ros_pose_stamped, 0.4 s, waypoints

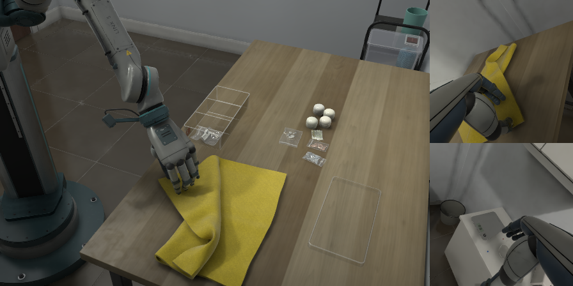R 499 0 354, 0 0 -100, 98 -17 0, 93, tips 15 -10 122, 21 103 119, 4 105 123, -13 105 119, -28 101 98. L 593 524 18, -1 13 -99, -93 -36 -4, 35, tips 14 -23 122, 21 -73 123, 4 -73 123, -13 -73 120, -27 -74 108. Camera 1244 466 658, -75 17 -63, 21 98 1
right_pose: {position: {x: 0.4988, y: 0.0002, z: 0.3537}, orientation: {x: -0.766, y: -0.642, z: 0.000, w: 0.000}}
right_gripper: {position: 0.0931}
right_thumb: {thumb_x: 0.0148, thumb_y: -0.0097, thumb_z: 0.1220}
right_index: {index_x: 0.0213, index_y: 0.1034, index_z: 0.1191}
right_middle: {middle_x: 0.0039, middle_y: 0.1051, middle_z: 0.1229}
right_ring: {ring_x: -0.0126, ring_y: 0.1054, ring_z: 0.1195}
right_little: {little_x: -0.0284, little_y: 0.1015, little_z: 0.0984}
left_pose: {position: {x: 0.5927, y: 0.5238, z: 0.0176}, orientation: {x: -0.823, y: 0.565, z: 0.040, w: 0.049}}
left_gripper: {position: 0.0349}
left_thumb: {thumb_x: 0.0145, thumb_y: -0.0230, thumb_z: 0.1219}
left_index: {index_x: 0.0211, index_y: -0.0728, index_z: 0.1233}
left_middle: {middle_x: 0.0041, middle_y: -0.0731, middle_z: 0.1234}
left_ring: {ring_x: -0.0128, ring_y: -0.0728, ring_z: 0.1197}
left_little: {little_x: -0.0274, little_y: -0.0745, little_z: 0.1077}

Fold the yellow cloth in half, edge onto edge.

right_pose: {position: {x: 0.4989, y: 0.0003, z: 0.3535}, orientation: {x: -0.766, y: -0.643, z: 0.000, w: 0.000}}
left_pose: {position: {x: 0.5927, y: 0.5238, z: 0.0136}, orientation: {x: -0.823, y: 0.565, z: 0.040, w: 0.049}}
left_gripper: {position: 0.0295}
left_thumb: {thumb_x: 0.0153, thumb_y: -0.0269, thumb_z: 0.1227}
left_index: {index_x: 0.0210, index_y: -0.0647, index_z: 0.1233}
left_middle: {middle_x: 0.0041, middle_y: -0.0670, middle_z: 0.1234}
left_ring: {ring_x: -0.0128, ring_y: -0.0668, ring_z: 0.1197}
left_little: {little_x: -0.0274, little_y: -0.0705, little_z: 0.1076}
